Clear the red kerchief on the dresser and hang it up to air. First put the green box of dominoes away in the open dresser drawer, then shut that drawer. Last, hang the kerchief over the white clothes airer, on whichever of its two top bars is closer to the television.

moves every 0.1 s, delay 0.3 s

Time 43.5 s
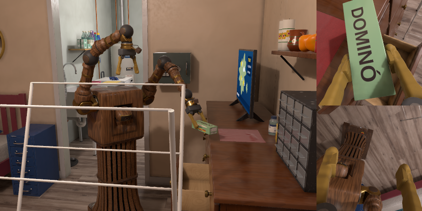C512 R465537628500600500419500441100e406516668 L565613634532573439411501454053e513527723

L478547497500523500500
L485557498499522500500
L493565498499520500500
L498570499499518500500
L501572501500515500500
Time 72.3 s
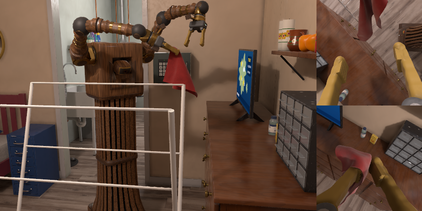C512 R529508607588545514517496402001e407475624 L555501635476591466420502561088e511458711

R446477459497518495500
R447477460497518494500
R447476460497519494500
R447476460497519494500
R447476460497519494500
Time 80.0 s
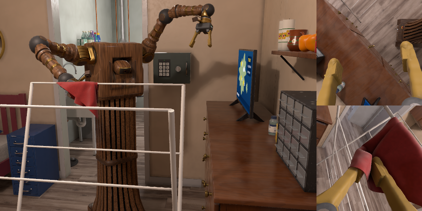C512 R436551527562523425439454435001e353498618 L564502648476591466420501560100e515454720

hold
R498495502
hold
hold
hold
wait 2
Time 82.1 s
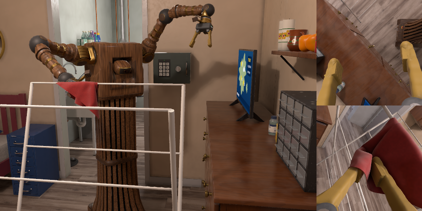C512 R436551527562523425439454435001e353497618 L564502648476591466420501560100e515454720

hold
hold
hold
hold
hold
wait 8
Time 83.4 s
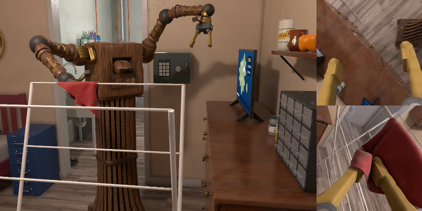C512 R436551527562523425439454435001e353497618 L564502648476591466420501560100e515454720

hold
hold
hold
hold
hold
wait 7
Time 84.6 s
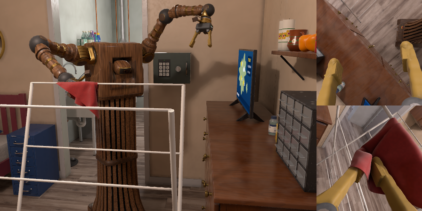C512 R436551527562523425439454435001e353497618 L564502648476591466420501560100e515454720

hold
R498497503500500500540
R498497503500500500540
R498497503500500500540
R498497503500500500532
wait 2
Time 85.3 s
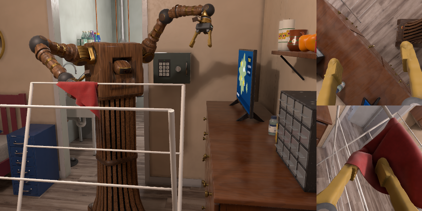C512 R436551527562523425439454435034e353498618 L564502648476591466420501560100e515454720

hold
R495498507
R490498515
R484497524
R479496532499500501510
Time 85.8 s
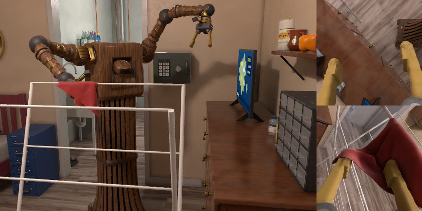C512 R436551527562523425439454435056e353498618 L564502648476591466420501560100e515454720

R476493539
R475488543499500501528
R477480547
R480473550500500500524
R483470548
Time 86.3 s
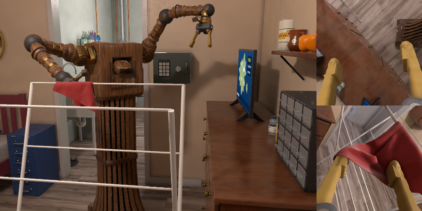C512 R431551536562524425440454435066e345496622 L564502648476591467420501560100e515454719

R486472542
R489479529
R492487516
hold
hold
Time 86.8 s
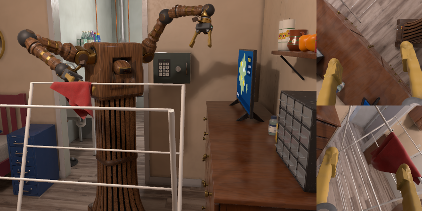C512 R424541556562523425439454435100e332490634 L564502648476591467420501560100e515454719

hold
hold
hold
hold
R495498503
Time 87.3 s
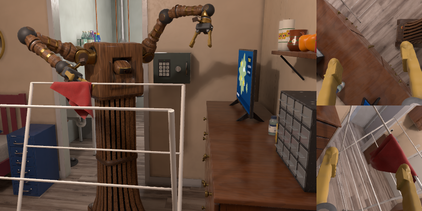C512 R424540558562524425440454435100e331486636 L564502648476591466420501560100e515454720

hold
hold
hold
hold
R495497503
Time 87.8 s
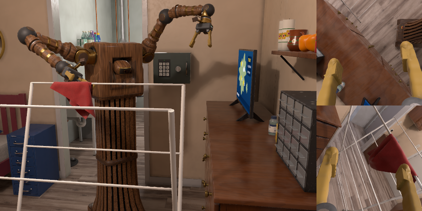C512 R424540558562524425440454435100e331486636 L564502648476591466420501560100e515454720

hold
hold
hold
hold
hold
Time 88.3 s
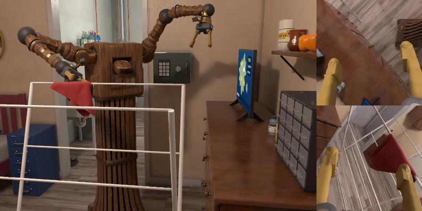C512 R424540558562524425440454435100e331486636 L564502648476591466420501560100e515454720

hold
hold
hold
hold
hold
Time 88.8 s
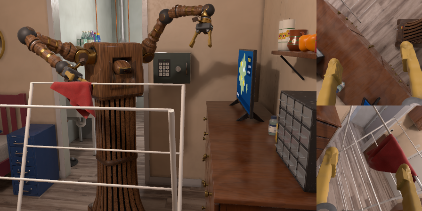C512 R424540558562524425440454435100e331486636 L564502648476591466420501560100e515454720

hold
hold
hold
hold
hold
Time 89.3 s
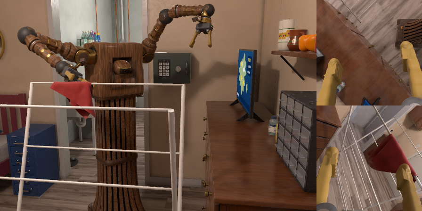C512 R424540558562524425440454435100e331486636 L564502648476591466420501560100e515454720

hold
hold
hold
hold
hold
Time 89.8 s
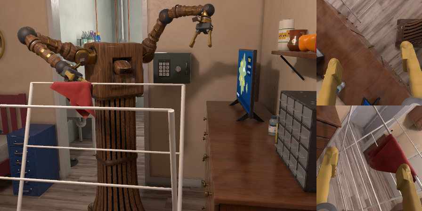C512 R424540558562524425440454435100e331486636 L564502648476591466420501560100e515454720

done
